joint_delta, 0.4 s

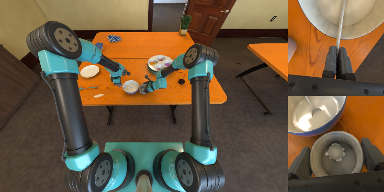R joints -4 59 95 79 31 37, 624 5 40, 25 78 -58, 95 -31 0, 89. L joints -5 42 110 -33 34 132, 609 217 103, 0 -4 -100, -99 -14 1, 6. Camera 42 0 750, 57 0 -82, 0 -100 0

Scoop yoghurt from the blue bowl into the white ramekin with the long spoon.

R500500500500500500490 L501500498507499492494
